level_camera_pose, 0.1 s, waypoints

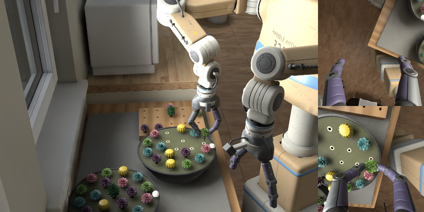R 140 836 1190, 0 100 0, 99 0 14, 26, tips 0 -21 145, 0 22 146. L 208 683 756, 0 100 0, -47 0 88, 126, tips 0 75 146, 0 -74 147. Base. Camera 982, -1 53 85, 100 2 0
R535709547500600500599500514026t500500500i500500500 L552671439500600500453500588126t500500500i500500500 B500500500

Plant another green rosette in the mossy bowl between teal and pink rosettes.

R535710548500600500599500514012t500524489i500466483
